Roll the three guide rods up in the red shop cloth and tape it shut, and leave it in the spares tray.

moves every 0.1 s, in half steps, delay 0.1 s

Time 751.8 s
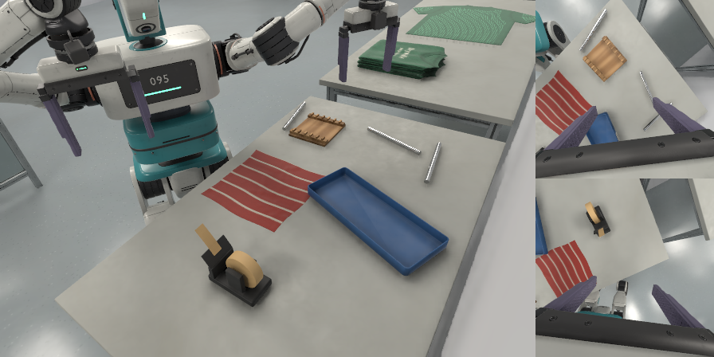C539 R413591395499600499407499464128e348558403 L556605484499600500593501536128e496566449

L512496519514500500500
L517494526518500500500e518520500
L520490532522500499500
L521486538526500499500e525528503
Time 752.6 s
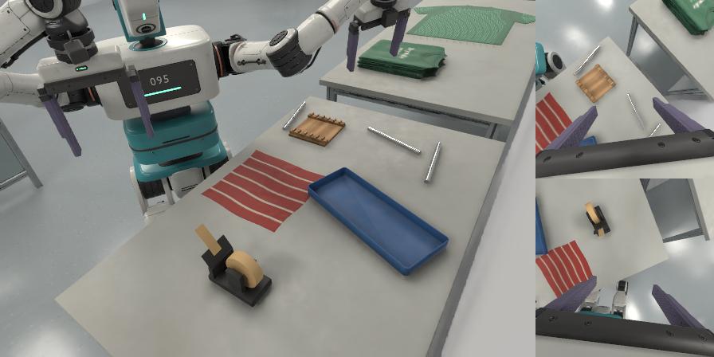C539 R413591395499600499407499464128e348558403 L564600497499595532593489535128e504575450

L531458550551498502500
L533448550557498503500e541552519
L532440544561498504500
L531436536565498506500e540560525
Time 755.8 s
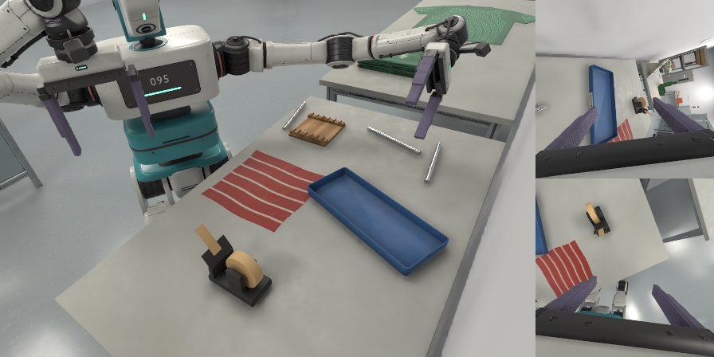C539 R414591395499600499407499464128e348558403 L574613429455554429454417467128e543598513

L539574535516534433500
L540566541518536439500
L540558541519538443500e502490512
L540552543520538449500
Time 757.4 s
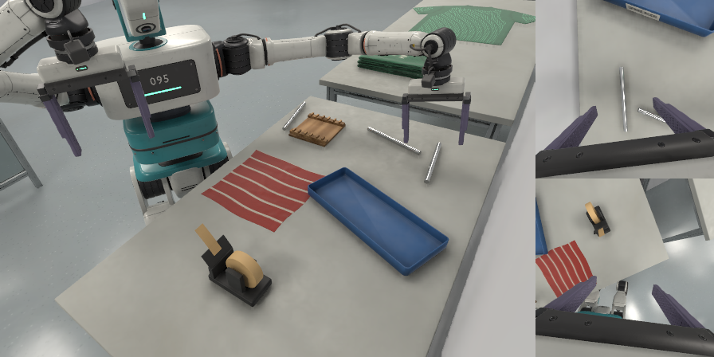C539 R413591395499600499407499464128e348558403 L602647459513598486411517542128e543595520

L505502505504504498500
hold
hold
hold
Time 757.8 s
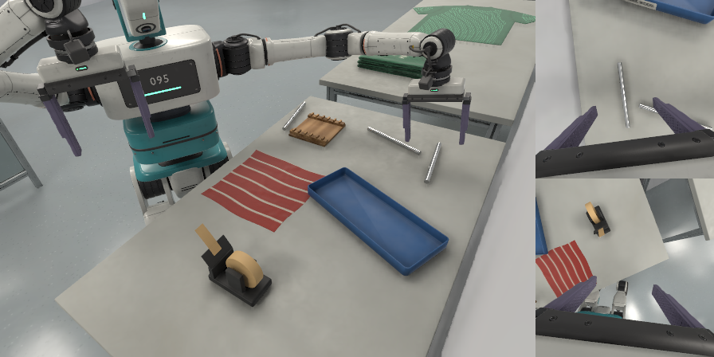C539 R414591395499600499407499464128e348558403 L603647460515598489413518546128e543595520

L500502500500500500491
L502506498502502502472
L501512496
L503516496502500504460
L503520496504500503460
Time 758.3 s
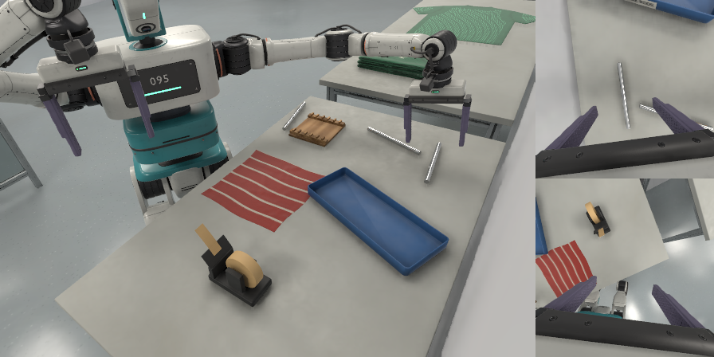C539 R414591395499600499407499464128e348558403 L603649460514598489413517547115e543595519

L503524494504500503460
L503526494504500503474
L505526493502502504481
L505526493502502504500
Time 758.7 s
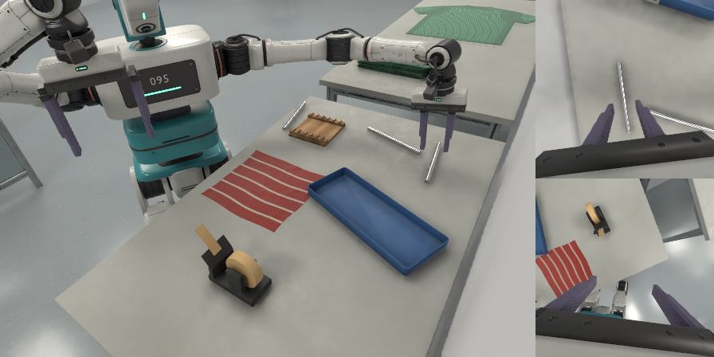C539 R414591395499600499407499464128e348558403 L604654459511599493413513547049e543596513

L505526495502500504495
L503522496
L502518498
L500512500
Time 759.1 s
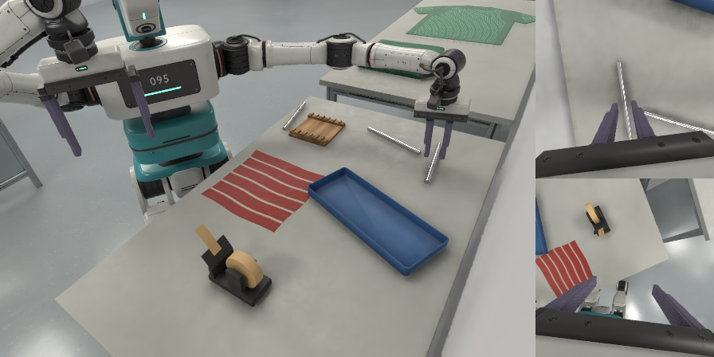C539 R414591395499600499407499464128e348558403 L605659457508600494413510548030e543597508

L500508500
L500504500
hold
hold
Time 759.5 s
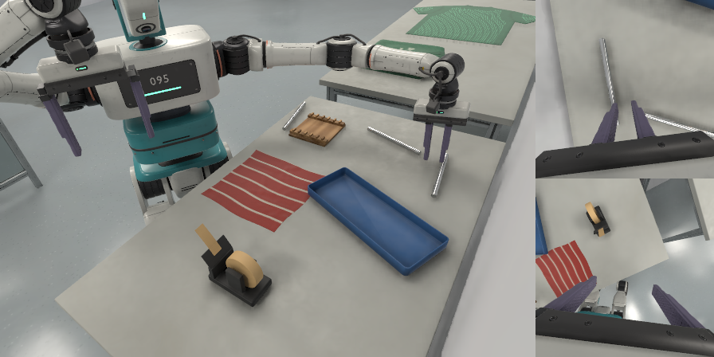C539 R414591395499600499407499464128e348558403 L605661457508599494413510548030e543598509

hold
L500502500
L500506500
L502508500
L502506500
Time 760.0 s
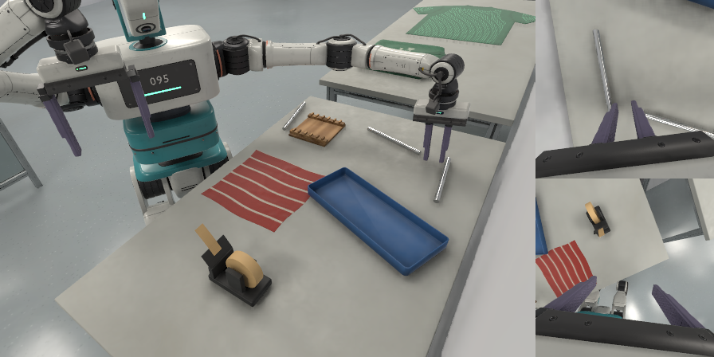C539 R413591395499600499407499464128e348558403 L605662457508599494413510548030e543598509

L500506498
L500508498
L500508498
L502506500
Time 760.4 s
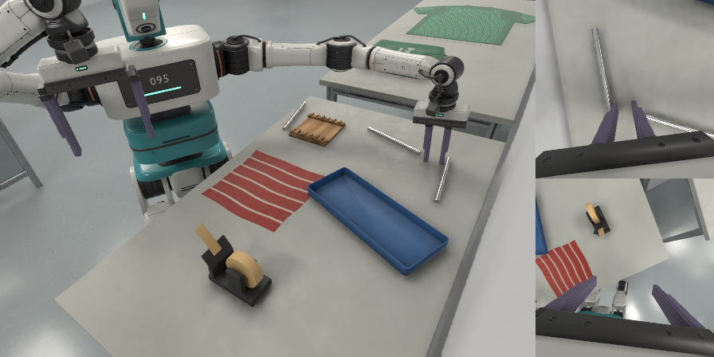C539 R413591395499600499407499464128e348558403 L605663457508599494413510548030e543599508

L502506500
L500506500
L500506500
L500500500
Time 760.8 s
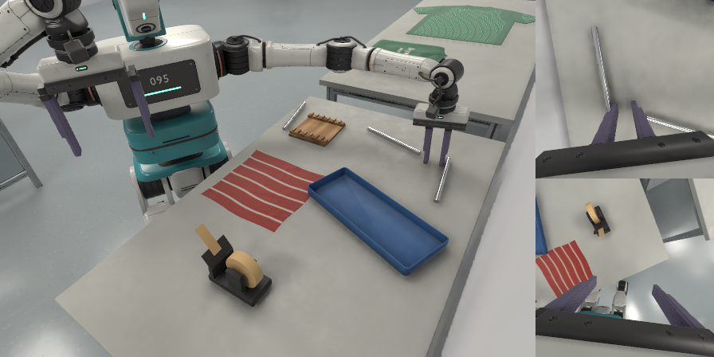C539 R413591395499600499407499464128e348558403 L606664457508599494413510548030e543599508

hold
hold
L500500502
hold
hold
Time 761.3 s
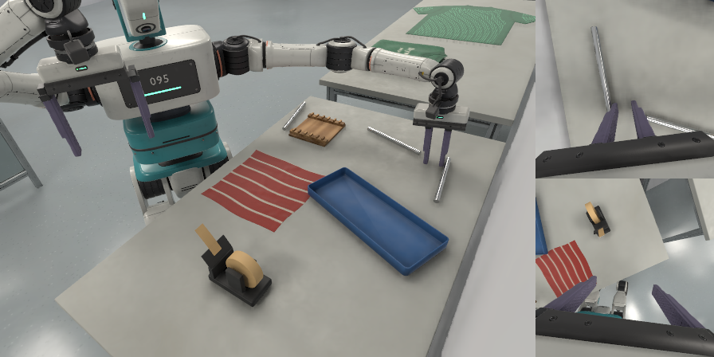C539 R413591395499600499407499464128e348558403 L606664457508599494413510548030e543599508

L500494500
L500488500
L500482500
L498480500
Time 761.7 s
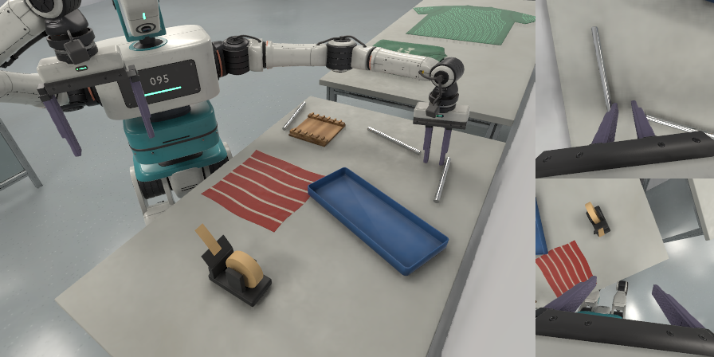C539 R414591395499600499407499464128e348558403 L606663457508599494413510548030e543599508

L497480494
L498482486
L498490472500500498500
L499496462498500496503
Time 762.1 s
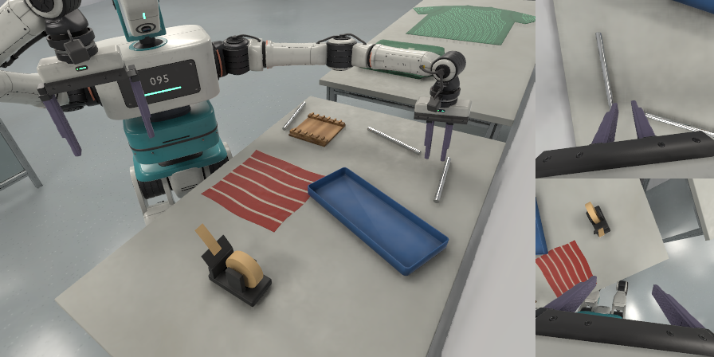C539 R414591395499600499407499464128e348558403 L605659456508599494413510548030e543597507

L498500456498500496500
L498502454497500494500
L498504450497500494495
L496504452498500496494
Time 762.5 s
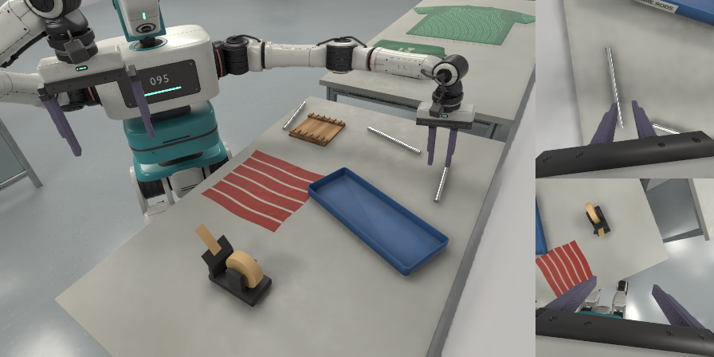C539 R414591395499600499407499464128e348558403 L605659447511599492413514548033e542597501

L497502460
L498500472499500496500
L500500486
hold
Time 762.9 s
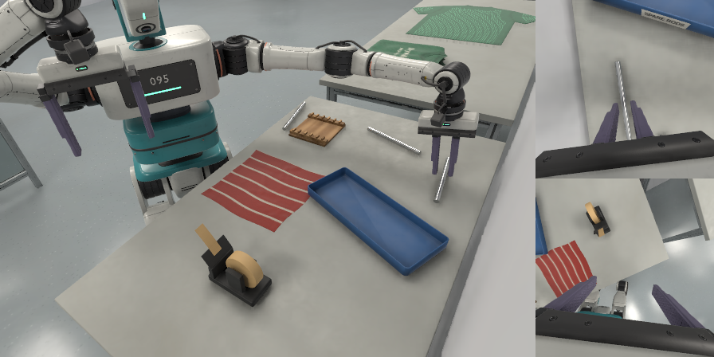C539 R414591395499600499407499464128e348558403 L604659438514599491413516547027e540597494

hold
hold
hold
L500504498
L502508498500500500503
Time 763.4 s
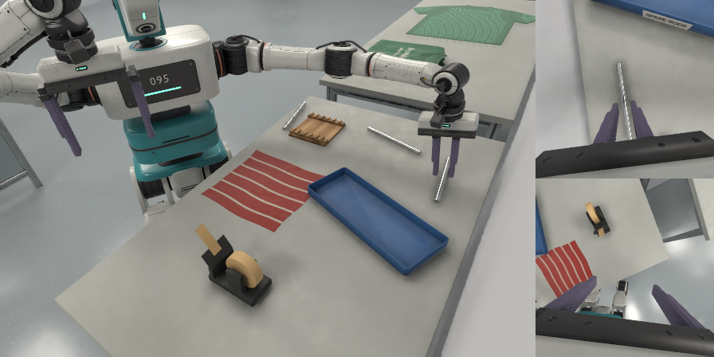C539 R413591395499600499407499464128e348558403 L604659438514599491414517547027e540597494

L504510498
L506514499
L504516499498500500500
L504514499498500500495
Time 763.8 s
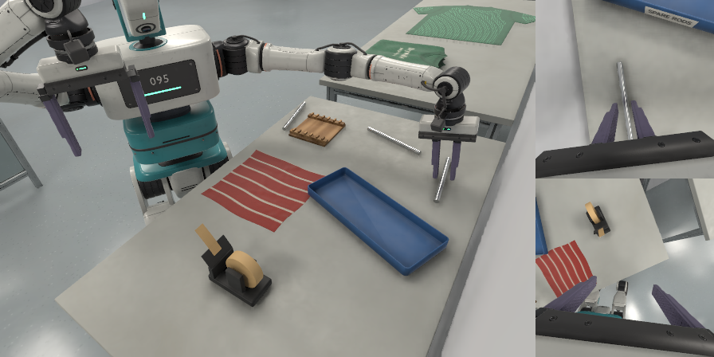C539 R413591395499600499407499464128e348558403 L605662437514599491414517547030e540598492

L504510499
L502508498
L502504498500500500505
hold
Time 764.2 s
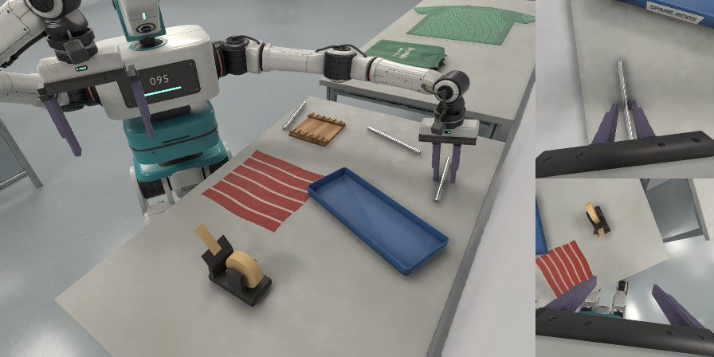C539 R413591395499600499407499464128e348558403 L606664437514599490414517547026e540599491

hold
L500500500500500500488
hold
L500502500500500500497
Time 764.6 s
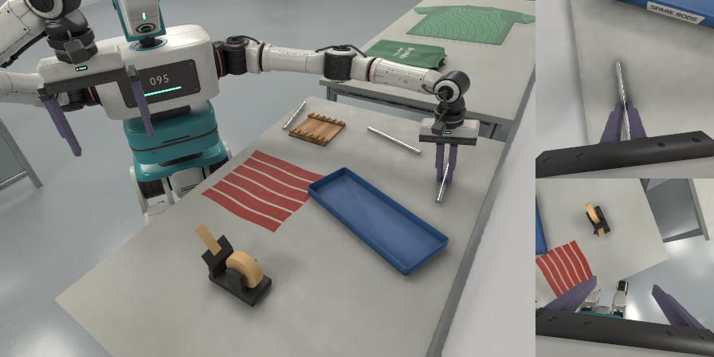C539 R413591395499600499407499464128e348558403 L606664437514599490414517547014e540599491

L500502500500500500493
L500502500500500500493
L500502500500500502493
hold
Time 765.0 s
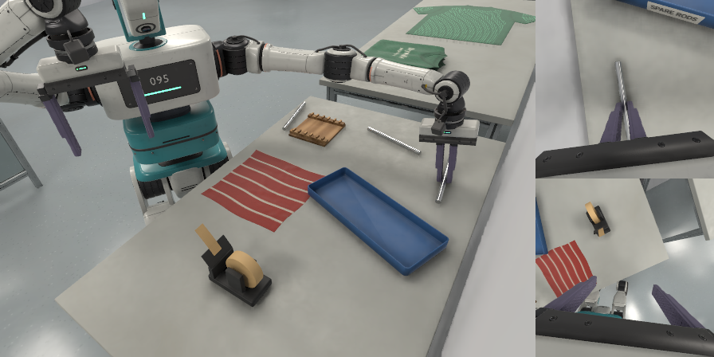C539 R413591395499600499407499464128e348558403 L606664437514599490414517547013e540599491

L500502500500500500500
hold
hold
hold
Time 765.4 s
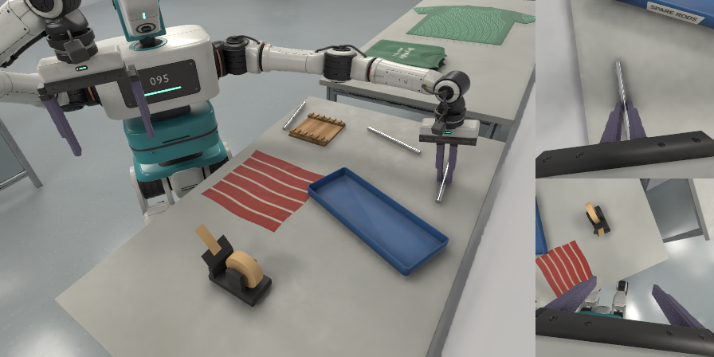C539 R413591395499600499407499464128e348558403 L606664437514599491414517547013e539599491

L500496502
L498490502
L496480502
L494472503
L488466504
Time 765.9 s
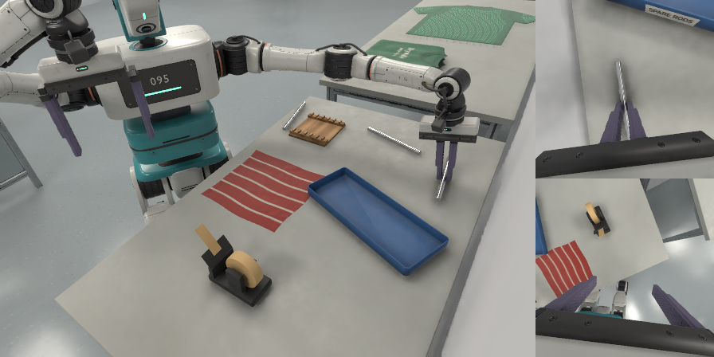C539 R414591395499600500407499464128e348558403 L605662438514599491414517547013e540598492

L482464504
L471468506500502502500
L456476506
L440482506502502504500
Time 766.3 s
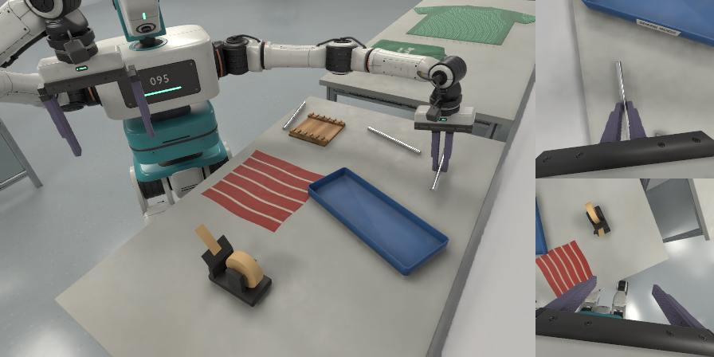C539 R414591395499600500407499464128e348558403 L600655439514599491414516548013e541596498

L428484507503502506500
L418488509503502506500
L412492507503504506500
L408494508503504508500
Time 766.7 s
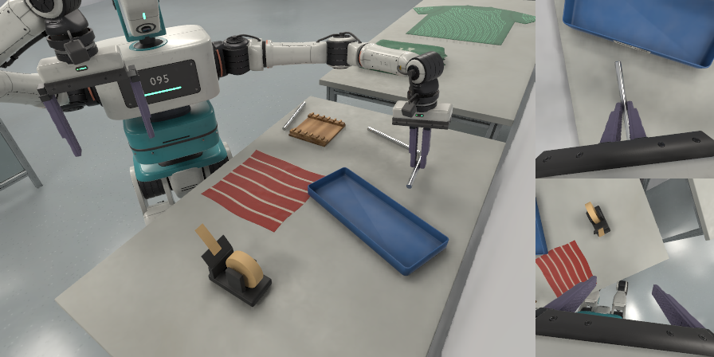C539 R414591395499600500407499464128e348558403 L584652440511599492414514550013e543596509

L409492510503502508500
L409492510503502508500
L407494510505504507500
L408494508505504505500
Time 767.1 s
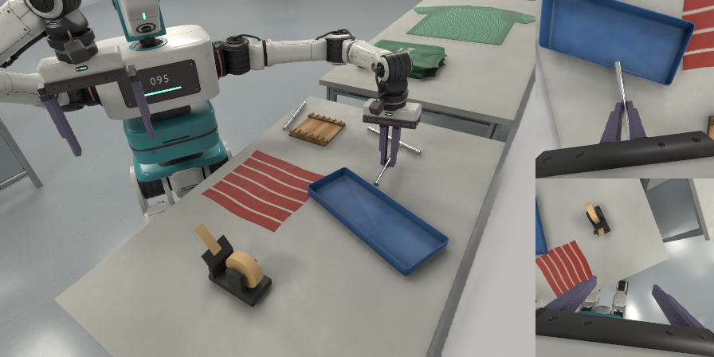C539 R414591395499600500407499464128e348558403 L565651442507600494415509552013e543597516

L410494508503504506500
L410494506503504508500
L408494506503504508500
L408496504503502506500
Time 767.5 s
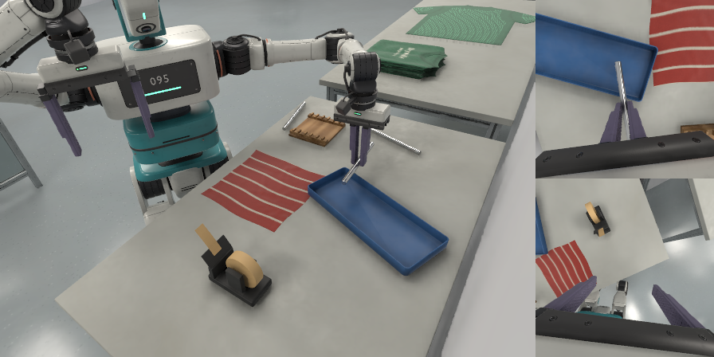C539 R414591395499600500407499464128e348558403 L545650444503600497416505555013e543597518

L408498504503502506500e500496488
L405500502
L407502500502502504500
L409506500502504502500
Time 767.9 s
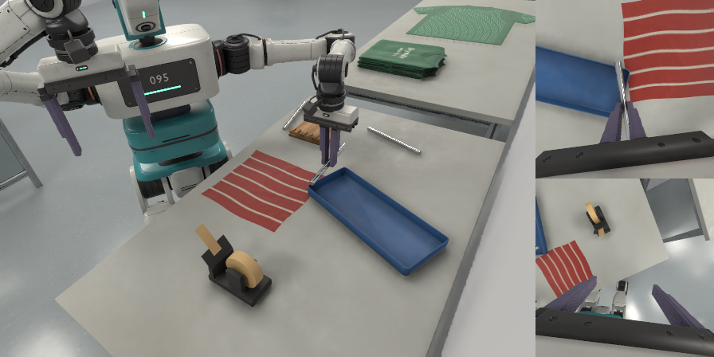C539 R414591395499600500407499464128e348558403 L522650444501600498417502556013e543597515

L411508499
L411510501e499500464
L411510501498502502500
L411510501
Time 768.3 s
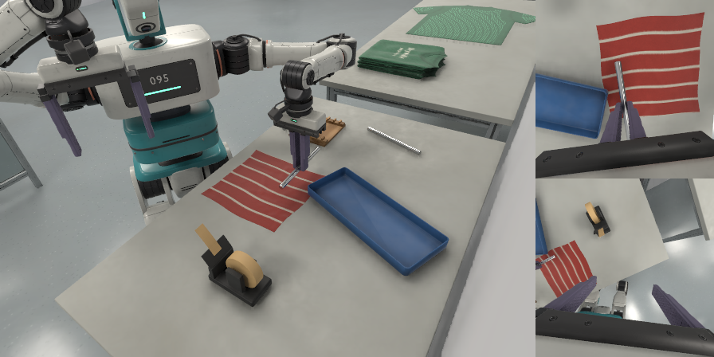C539 R413591395499600500407499464128e348558403 L503652445501600498418502557013e543597507

L411512501500502502500
L417512501
L427512499
L444516501500502502500e486502455
